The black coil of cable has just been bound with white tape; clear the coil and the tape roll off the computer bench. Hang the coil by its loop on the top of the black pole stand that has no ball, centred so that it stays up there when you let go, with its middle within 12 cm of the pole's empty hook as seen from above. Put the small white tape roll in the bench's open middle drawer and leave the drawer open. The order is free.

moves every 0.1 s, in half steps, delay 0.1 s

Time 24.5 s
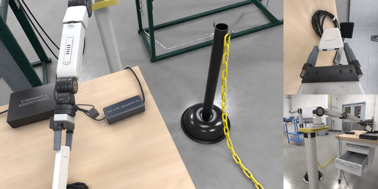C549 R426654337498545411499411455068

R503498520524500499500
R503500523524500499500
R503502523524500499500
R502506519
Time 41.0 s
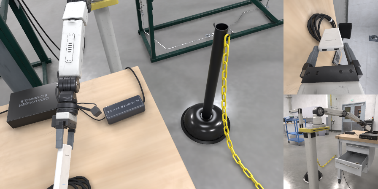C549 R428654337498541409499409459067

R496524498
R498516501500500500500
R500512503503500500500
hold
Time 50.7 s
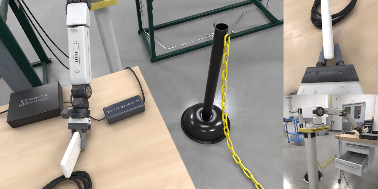C549 R429677350495546412400497504017

R500500500500500500497
hold
hold
hold
R500492497503500500500
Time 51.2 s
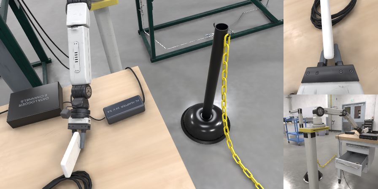C549 R429677350495546412400497505016

R498484494504500499500
R499472486506498498500
R498464481508496497500
R498454478506496495500
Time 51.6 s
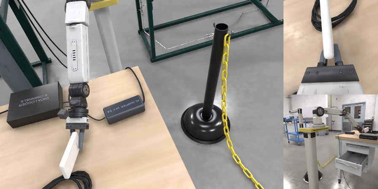C549 R429674348496550414400498503016

R497448477
R499446473499498498500
R501450472496498498500
R500456467489498499500
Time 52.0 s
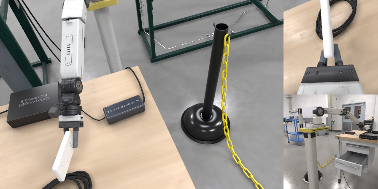C549 R428663343499552415400500502016

R499460463482500499500
R500468467480500500500
R500476477483500501500
R499484486486500501500
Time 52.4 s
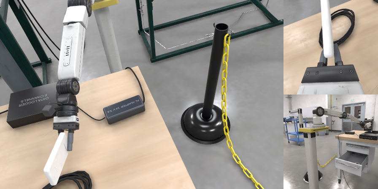C549 R428656337499542409400501501016

R498488491490502500500
hold
hold
hold
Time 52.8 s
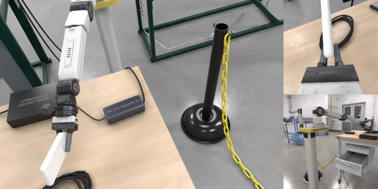C549 R428654335499537407400501502016

hold
hold
hold
R501508504506498501500
R503518510513496500500
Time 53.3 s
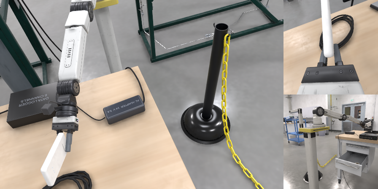C549 R428654335499537407400501502016

R504524515519496498500
R504524518520498497500
R503526520520498497500
R504526522522496498500
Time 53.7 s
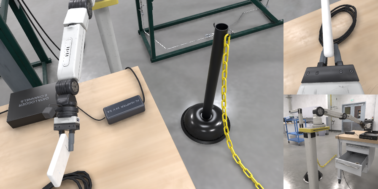C549 R428659338501549413400502500016

R504524525522496498500
R503522526520498497500
R501520524519498498500
R502522522514498499500
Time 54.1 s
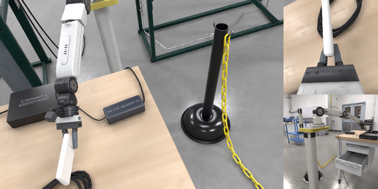C549 R429664344504562422400504498016

R501520514512498499500
R500522513509498498500
R499514506507498499500
R500504503503500500500
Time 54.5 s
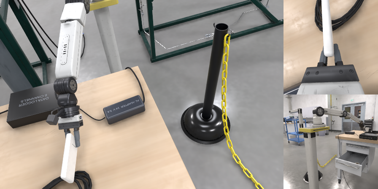C549 R429668347506569428400505497016

R500502500
R500498500
R500498500
hold
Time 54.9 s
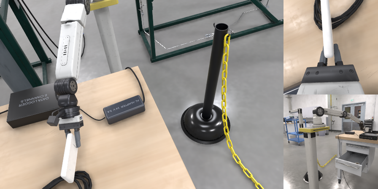C549 R429669347506570429400505497016

R500498500500500500496
R500498500500500500509
R500496497497500500500
R499490493491502502500
R499480488487502503500
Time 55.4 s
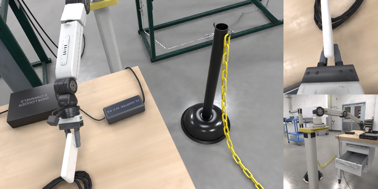C549 R429669347506569428400505497016

R500470484484504502500
R500462480480504503500
R500460477477504503500
R499464476476502501500
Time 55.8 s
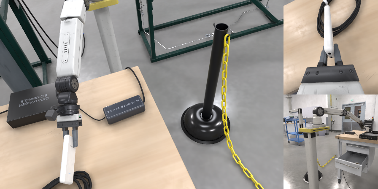C549 R429662344502560420400502499016

R497466474476502501500
R496472472477502503500
R496480475481502502500
R497486480484502500500
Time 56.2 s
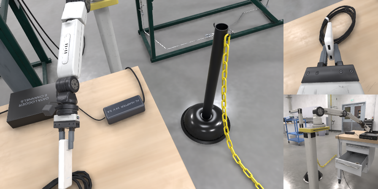C549 R428656338500546411400501500016

R499488486487500500500
R499492493
R500494497496500501500
hold
